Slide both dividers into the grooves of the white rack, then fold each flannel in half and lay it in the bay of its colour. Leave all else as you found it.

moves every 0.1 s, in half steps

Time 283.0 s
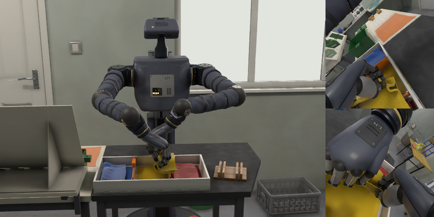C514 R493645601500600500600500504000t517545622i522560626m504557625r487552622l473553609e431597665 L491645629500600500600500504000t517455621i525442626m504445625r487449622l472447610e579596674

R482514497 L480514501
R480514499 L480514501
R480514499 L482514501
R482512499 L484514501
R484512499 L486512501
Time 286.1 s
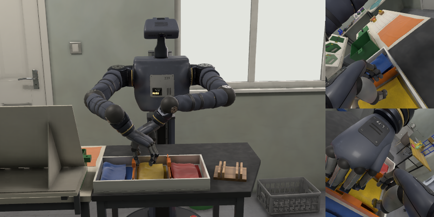C514 R480641600500600500600500504033t515523625i521571625m504571626r487572621l472574609e423596666 L479641628500600500600500504030t515476625i521430625m504430625r487430621l472428609e568594671

R502464500t500496500i500503500m500503500r500503500l500503500e498476498 L500468500m500497500e502476498
R500472500 L500474500
R500486500 L500486500
hold
hold
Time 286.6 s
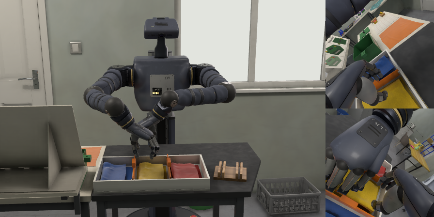C514 R480635600500600500600500504040t515519625i521574625m504574626r487575621l472576609e423592666 L479635628500600500600500504036t515479624i521427625m504428625r487427621l472426609e568590670

hold
R494496502i500501500m500501500r500501500l500501500 L504496504500498500500i500499500m500499500r500499500l501498500
R484492505t500497500i500503500m500503500r500503500l500503500 L511492511t500504500i500496500m500496500r500496500l501496500
R471484511500504500500r500503500l500503500 L525488519500496500500
R461478516500506500500m500503500r500503500l500503500 L537482526500494500500l500497500
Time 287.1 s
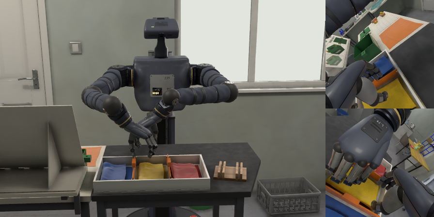C514 R477634601500600500600500503044t515517625i521577625m504576626r487577621l472579609e419592667 L481634630500600500600500506042t514481625i521424625m504424625r487424621l473422609e572590671

R451472524500506500500t500495500i500505500m500505500r500505500l500505500 L548476534500492500500t501506500i500495500m500495500r500495500l500494500
R444470529500506500500t500497500i500503500m500503500r500503500l500503500 L558474543500492500500t501504500i500497500m500497500r500497500l500496500
R448474537500508500500t501493500i500507500m500507500r500507500l500507500 L562478545500490500500t500508500i500492500m500492500r500492500l500494500
R458480544500510500500t501497500i500503500m500502500r500502500l500502500e430494533 L562482545500490498500t500503500i500497500m500497500r501497500l500498500e573480530
R466486548502512500500t500492500i500508500m500507500r500507500l501505500 L560484545500488498500t500508500i500492500m500492500r501492500l500492499
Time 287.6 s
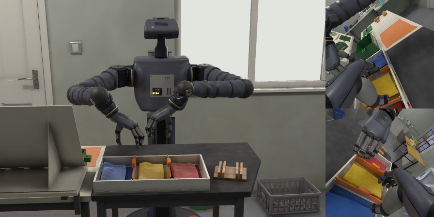C514 R464627609500600499600500496057t515511625i521583625m504583626r487584621l472586609e400591674 L496628640500600499599500514057t515489625i521417625m504417625r487417621l473415609e591586678

R469490551502514500500t500497500i500503500m500503500r500503500 L560486547502486500500t500503500i500497500m500497500r500497500l500497500
R471492555500514500500t500492500i500508500m500508500r500508500l501505499 L562488547502486500500t500509500i500492500m500492500r500492500l500495499
R473492559500514500500t500496500i500504500m500505500r500505500l500504499 L564490545502486500500t500503500i500497500m500497500r500497500l500499500
R475490565502514500500t500492500i500508500m501508500r500508500l499507497 L564490545500486500500t500509500i500492500m500492500r500492500l500493498
R474492571502514500500i500504500r500505500 L564490547500486500500t500504500i500496500m500496500r500496500l500495498
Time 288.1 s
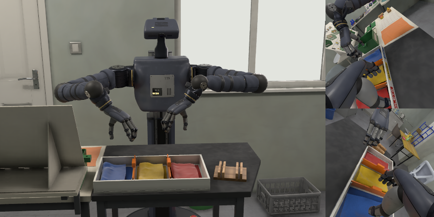C514 R456625624500600500598500483074t515503625i521592626m504592626r487592622l473592608e384591686 L513625653500600499596501528072t515497625i521410625m504410626r488409621l472408608e609584691

R476494579500514500500t500492500i500507500m500507500r500507500l500507497e441490563 L562490547502486498500t500508500i500492500m500492500r500492500l500493497e557486559
R478496583500514498500e443486567 L560490547502486498500t500504500i500496500m500495500r500496500
R482498587502514498500t500494500i500507500m500507500r500507500l500507497 L558494547500486500500t500507500i500493500m500492500r500492500l500493497
R488498587502514500500t500495499i500505500r500505500l499506497 L556498545500486500500m500495500r500495500l500495498
R494496582500512500500t500495498i500505499m500506499r500505500l499505497 L550498537502488500500t500506499m500494500r500494500l500495497
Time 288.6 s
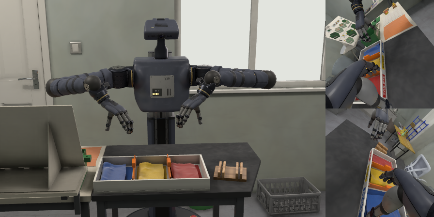C514 R451624647500600500595500470094t515492624i521602625m504601626r487602622l473600605e369589704 L529623665500600499592501540093t515507624i521399625m504399626r487398622l473400605e623583709

R494498576502510500500t500496499i500503499m500505500r500504500l499505498 L544502532502490498500i500497499r500496500e531494556
R495498560502508500500 L537502526502492498500t500503499i500496499m500496500r500496500l499496498
R496500546500506500500t500498499m500502500r500502500 L527500519500494500500t500502499l499496498
R498500530500504500500t500499500 L519500513500496500500
R499500518 L512498509
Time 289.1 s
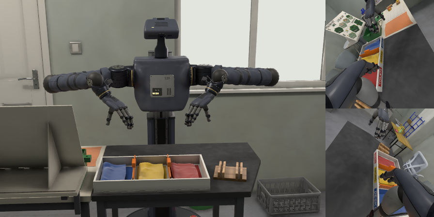C514 R450623662500600499593500463096t515488623i521604625m504606625r487606622l471604602e363587716 L538623672500600500588500547096t515511623i521394624m504394626r487393622l472396603e629582721

R498500508i500502499l501500500
hold
hold
hold
hold
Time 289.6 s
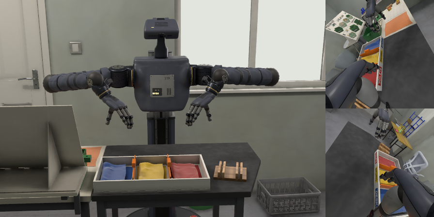C514 R449623663500600500593500463096t515488623i521602625m504606625r487606622l472604602e363587716 L539623672500600500588500547096t515512623i521394624m504394626r487393622l472396602e630582721

hold
hold
hold
hold
hold
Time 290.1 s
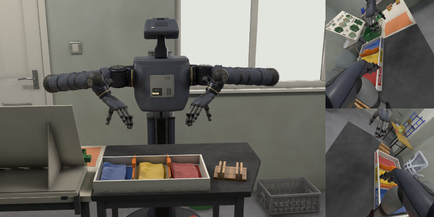C514 R449623663500600500593500463096t515488623i521602625m504606625r487606622l472604602e363587716 L539623672500600500588500547096t515512623i521394624m504394626r487393622l472396602e630582721

hold
hold
hold
hold
hold
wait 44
done
